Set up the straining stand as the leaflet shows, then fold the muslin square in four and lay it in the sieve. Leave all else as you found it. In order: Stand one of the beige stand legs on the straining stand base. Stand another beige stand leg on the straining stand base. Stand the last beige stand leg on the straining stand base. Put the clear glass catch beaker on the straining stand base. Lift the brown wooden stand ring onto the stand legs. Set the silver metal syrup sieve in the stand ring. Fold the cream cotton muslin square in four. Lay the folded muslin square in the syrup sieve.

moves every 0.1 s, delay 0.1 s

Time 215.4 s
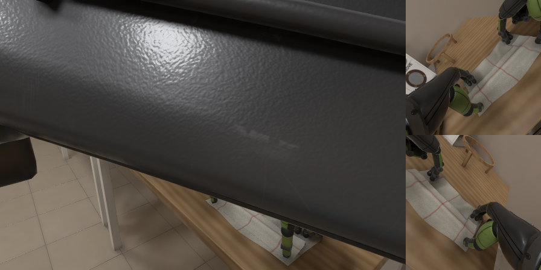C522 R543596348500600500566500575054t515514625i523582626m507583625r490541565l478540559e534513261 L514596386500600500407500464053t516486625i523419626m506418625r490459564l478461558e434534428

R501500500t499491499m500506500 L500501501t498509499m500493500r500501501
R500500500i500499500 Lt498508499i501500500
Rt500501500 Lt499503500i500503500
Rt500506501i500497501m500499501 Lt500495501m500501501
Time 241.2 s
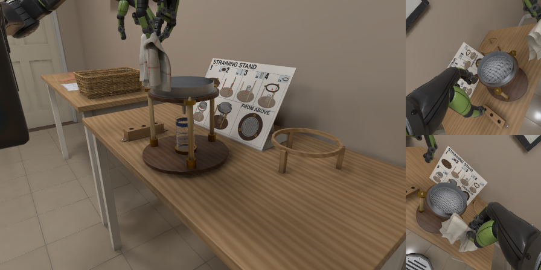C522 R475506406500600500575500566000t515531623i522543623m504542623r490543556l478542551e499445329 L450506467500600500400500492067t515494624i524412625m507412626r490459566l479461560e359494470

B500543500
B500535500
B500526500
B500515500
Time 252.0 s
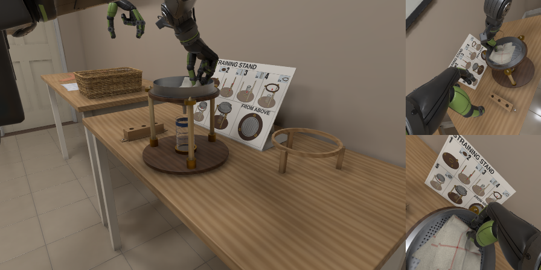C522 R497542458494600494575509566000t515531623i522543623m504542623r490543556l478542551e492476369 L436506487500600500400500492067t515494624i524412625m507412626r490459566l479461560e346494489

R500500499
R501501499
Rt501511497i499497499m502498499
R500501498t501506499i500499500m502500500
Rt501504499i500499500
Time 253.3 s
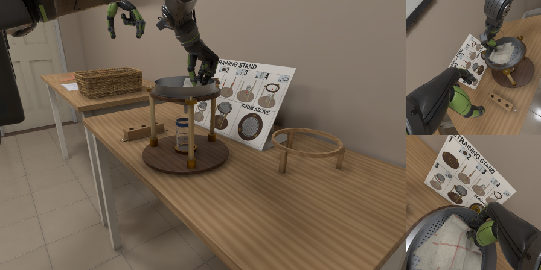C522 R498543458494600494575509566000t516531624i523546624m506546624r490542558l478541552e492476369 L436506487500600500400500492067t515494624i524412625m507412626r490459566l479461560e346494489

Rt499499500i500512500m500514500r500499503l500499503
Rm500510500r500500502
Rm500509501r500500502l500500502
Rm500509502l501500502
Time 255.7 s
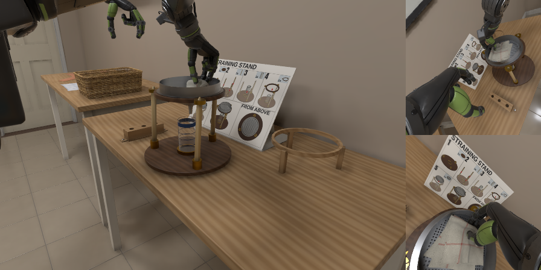C522 R497539458493600494576509565016t515532624i523562625m507565627r490540566l479539560e491474368 L436506487500600500400500492067t515494624i524412625m507412626r490459566l479461560e347494489

R500493498
R500492498
R500492498
R499493498
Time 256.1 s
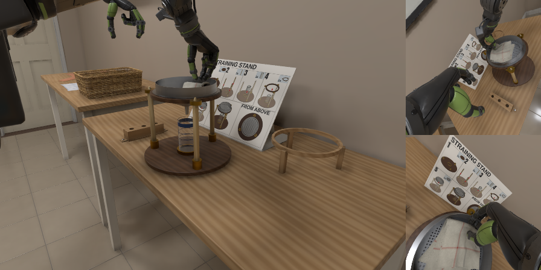C522 R497536458493600494576509565015t515532624i523562625m507562625r490540566l479539560e491473368 L436506487500600500400500492067t515494624i524412625m507412626r490459566l479461560e347494489

R499493498
R499493498
R499494498
R499494498
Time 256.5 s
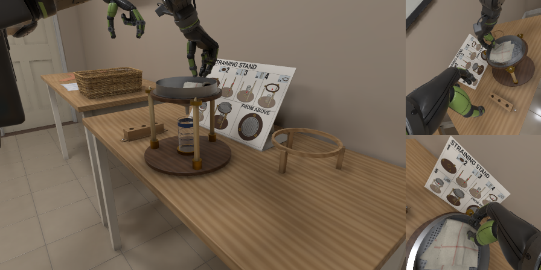C522 R497533458493600494575509565015t515532624i523562625m507562625r490540566l479539560e491472368 L436506487500600500400500492067t515494624i524412625m507412626r490459566l479461560e347494489

R499493498
R499493498
R498494497
R498495497
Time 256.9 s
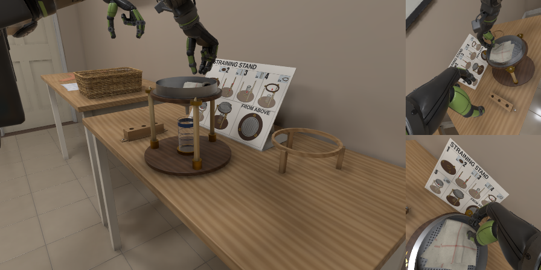C522 R497531458493600494576509565015t515532624i523562625m507562625r490540566l479539560e490471367 L436506487500600500400500492067t515494624i524412625m507412626r490459566l479461560e347494489

hold
hold
hold
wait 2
R500498497500497500500t500488500i500512500m500511500
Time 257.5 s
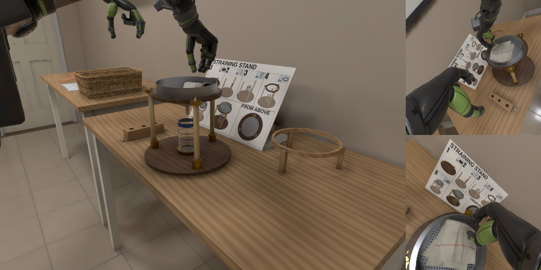C522 R496530457493600494576509565015t515532624i523562625m507562625r490540566l479539560e490470367 L436506487500600500400500492067t515494624i524412625m507412626r490459566l479461560e347494489

R500498495500494499500t500477500i500524500m500523500
R501497493499491499500t500475500i500523500m500524500
R503496492499489499500i500515500
R503496491499487499500e507499490
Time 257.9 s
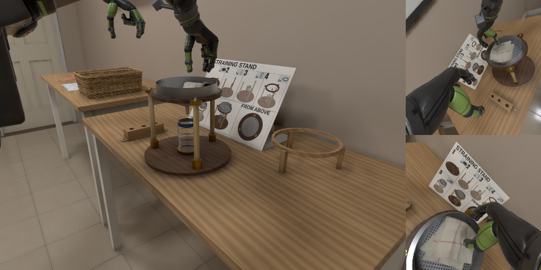C522 R497529456495600492569509572062t515509624i524585626m507585625r490540566l479539560e492470365 L436506487500600500400500492067t515494624i524412625m507412626r490459566l479461560e347494489

R503496490499486499500
R504495489499486499500
R503496489498485499500
R503495489498485499500
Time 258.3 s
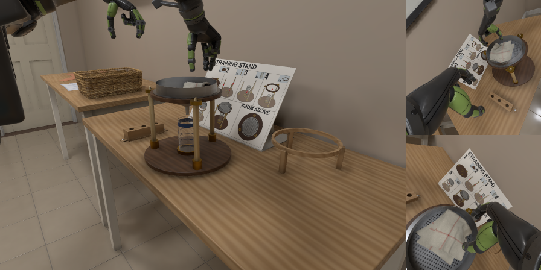C522 R499528452498599490552509585069t515504624i524589626m507588625r490540566l479539560e495470360 L436506487500600500400500492067t515494624i524412625m507412626r490459566l479461560e346494489

R502495490499485500500
R503495490499485500500
R503496490499485499500
R503496490499485499500
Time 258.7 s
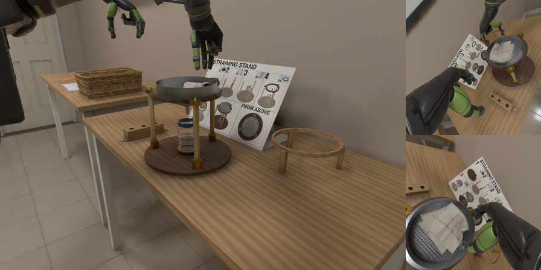C522 R500526448502599488532511594070t515504624i524589626m507588625r490540566l479539560e499472355 L436506487500600500400500492067t515494624i524412625m507412626r490459566l479461560e346494489

R503497489498486499500e504502493
R502497489498486499500
R502497490499485499500
R502498490499485499500
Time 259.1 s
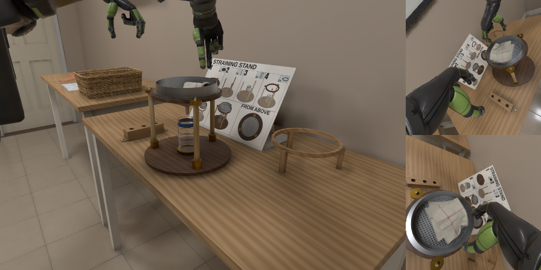C522 R501525444507599486511513599070t515504624i524589626m507588625r490540566l479539560e501473351 L436506487500600500400500492067t515494624i524412625m507412626r490459566l479461560e346494489

R502498489499485499500
R503497489499485498500
R503498490499485498500
R503499489499486498500
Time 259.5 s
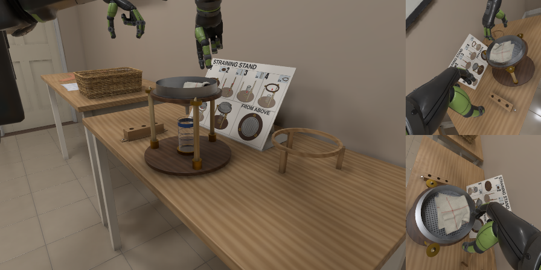C522 R503525440512598487488514598070t515504624i524589626m507588625r490540566l479539560e503476348 L436506487500600500400500492067t515494624i524412625m507412626r490459566l479461560e346494489

R502499488500486498500
R502499489500485498500
R503499489499485498500e501503497
R502500489499485498500
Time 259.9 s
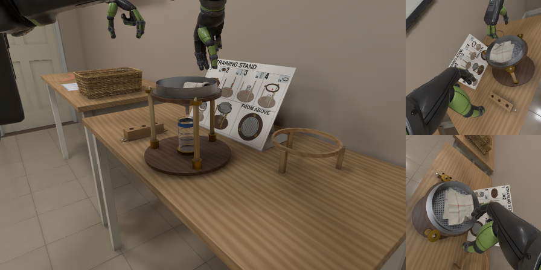C522 R504525436518598490468516593070t515504624i524589626m507588625r490540566l479539560e504479345 L436506487500600500400500492067t515494624i524412625m507412626r490459566l479461560e346494489

R502500489499485498500
R502499489499485498500
R503500490499486498500
R502500491500486498500
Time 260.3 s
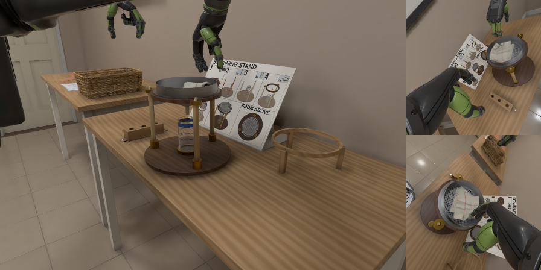C522 R505525432523597493448519583070t515504624i524589626m507588625r490540566l479539560e505480343 L436506487500600500400500492067t515494624i524412625m507412626r490459566l479461560e346494489

R501501491500486498500
R502503491499489498500
R502505491499492499500
R502508494
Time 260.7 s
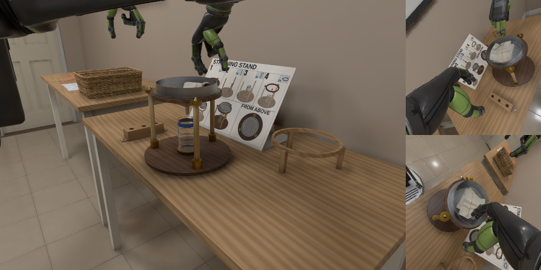C522 R506527429527596496434521573070t515504624i524589626m507588625r490540566l479539560e506482342 L436506487500600500400500492067t515494624i524412625m507412626r490459566l479461560e346494489

R501510496e501503498
R500507497
hold
R499500499
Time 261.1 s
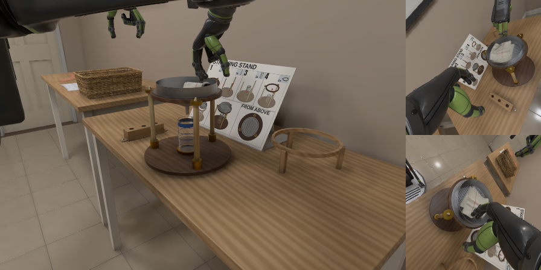C522 R507530428527596497433521571070t515504624i524589626m507588625r490540566l479539560e506484340 L436506487500600500400500492067t515494624i524412625m507412626r490459566l479461560e346494489

hold
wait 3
R499500499
R499502500
R499503501
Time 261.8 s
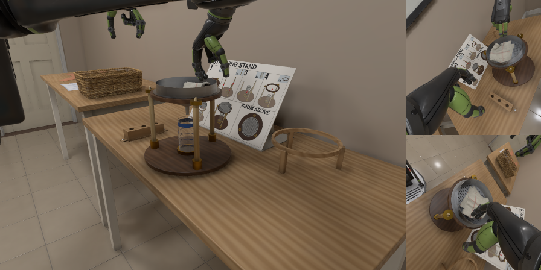C522 R507530429527596497433521571070t515504624i524589626m507588625r490540566l479539560e506484341 L436506487500600500400500492067t515494624i524412625m507412626r490459566l479461560e346494489

R499504501
R498504500
R498504499
R498504500
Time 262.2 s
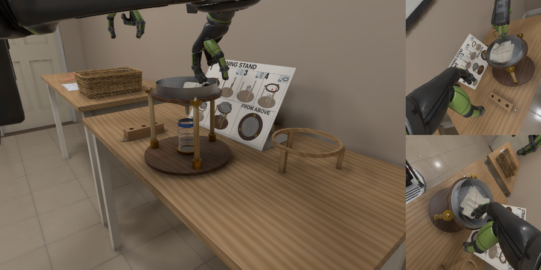C522 R506532430527596497433521571070t515504624i524589626m507588625r490540566l479539560e506485341 L436506487500600500400500492067t515494624i524412625m507412626r490459566l479461560e346494489

R498505500
R498505500
R499505500
R499505499
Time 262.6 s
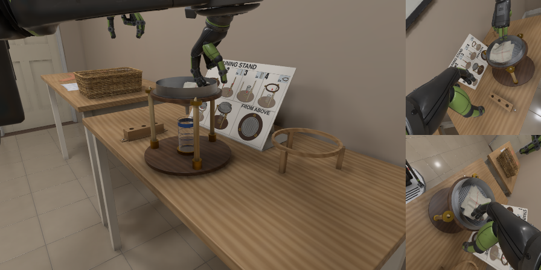C522 R506535430527596497433521571070t515504624i524589626m507588625r490540566l479539560e506486342 L436506487500600500400500492067t515494624i524412625m507412626r490459566l479461560e346494489

R500505499
R500505499
R500505499
R500505499
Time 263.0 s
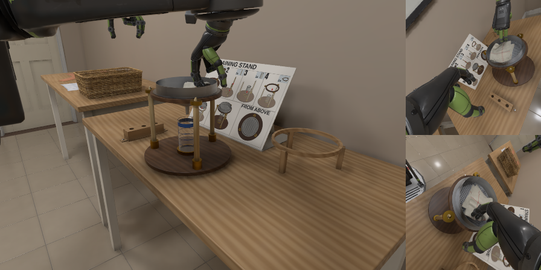C522 R506537430527596497433521571070t515504624i524589626m507588625r490540566l479539560e506487342 L436506487500600500400500492067t515494624i524412625m507412626r490459566l479461560e346494489

R500505499
R499505498
R499504498
R500503498
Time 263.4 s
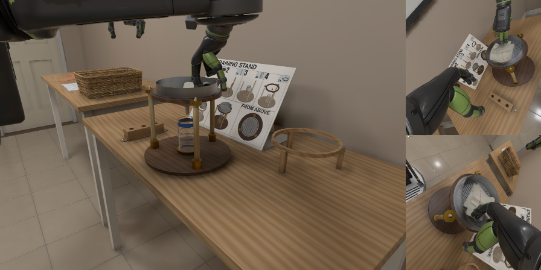C522 R506540431527596497433521571070t515504624i524589626m507588625r490540566l479539560e506489342 L436506487500600500400500492067t515494624i524412625m507412626r490459566l479461560e346494489

hold
R500501498
hold
hold
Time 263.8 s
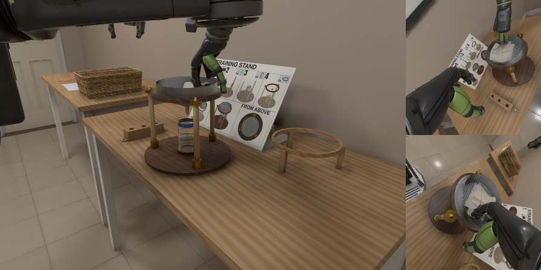C522 R506541430527596497433521571070t515504624i524589626m507588625r490540566l479539560e507490342 L436506487500600500400500492067t515494624i524412625m507412626r490459566l479461560e346494489

hold
R500499499
hold
R500500499
hold
R500500498
hold
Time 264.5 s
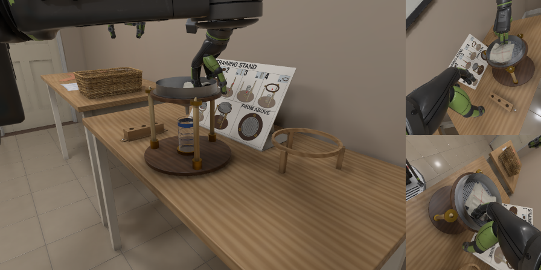C522 R506542431527596497433521571070t515504624i524589626m507588625r490540566l479539560e507490342 L436506487500600500400500492067t515494624i524412625m507412626r490459566l479461560e346494489

R500500498
hold
R499500498
R499500498500501500500
R498500498
R497500497501502500500
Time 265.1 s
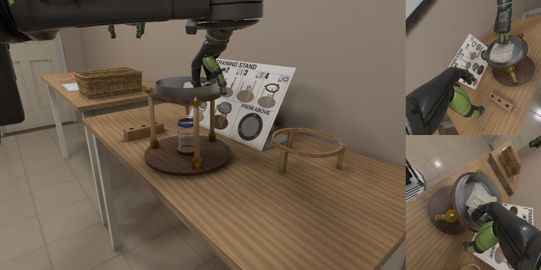C522 R506542430527596497433521572070t515504624i524589626m507588625r490540566l479539560e507490342 L436506487500600500400500492067t515494624i524412625m507412626r490459566l479461560e346494489

R496500497501502500500
R495500496500503500500i500500499
R495500496
R495500496500502500500
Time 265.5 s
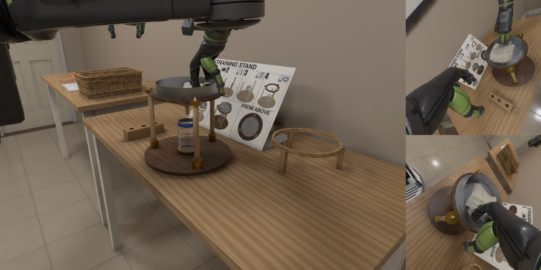C522 R504542430526596496436520574069t514504624i523588626m507588625r490540566l479539560e507490341 L436506487500600500400500492067t515494624i524412625m507412626r490459566l479461560e346494489

R495500496500503500500i501501500
R495500496500503500500
R495500496500503500500
R495501496i501502500
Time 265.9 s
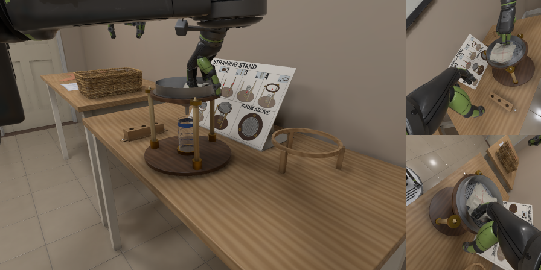C522 R502543429526596495439520576069t514504624i524588625m507588625r490540566l479539560e507490339 L436506487500600500400500492067t515494624i524412625m507412626r490459566l479461560e346494489

R496501497500502500500
R498501497
R498500497i501502501
hold
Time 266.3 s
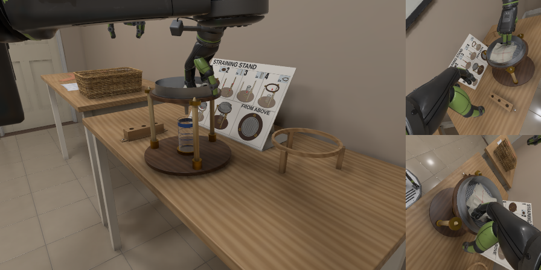C522 R501543428526597495441520578069t514504624i524588625m507588625r490540566l479539560e507489338 L436506487500600500400500492067t515494624i524412625m507412626r490459566l479461560e346494489

hold
R500501499499500499500
hold
hold
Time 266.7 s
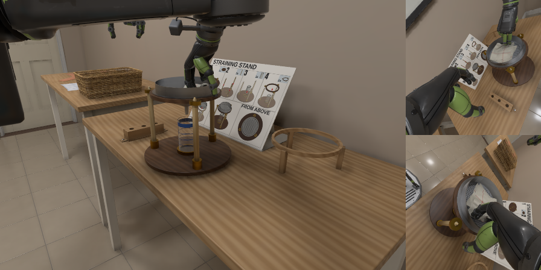C522 R500542428526596495441520578070t514504624i524589626m507588625r490540566l479539560e507489338 L436506487500600500400500492067t515494624i524412625m507412626r490459566l479461560e346494489

R500499499500500500500
R499498499
R499496499
R499492499i500501499
R500489498i499500499
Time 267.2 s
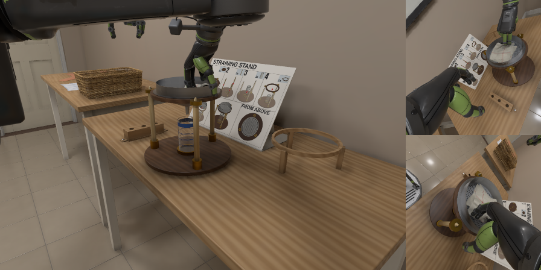C522 R500542428526596495441520579070t514504624i525590626m507588625r490540566l479539560e507489338 L436506487500600500400500492067t515494624i524412625m507412626r490459566l479461560e346494489

R500487498i499499500
R500485498
R500482498
R500480498
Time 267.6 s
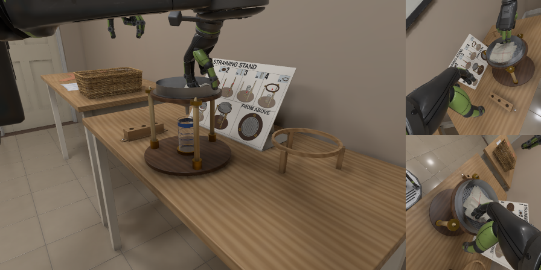C522 R500537428526596495441520578070t514504624i524589625m507588625r490540566l479539560e507487338 L436506487500600500400500492067t515494624i524412625m507412626r490459566l479461560e346494489

R499479499
R499479500
R500480500
R500485498
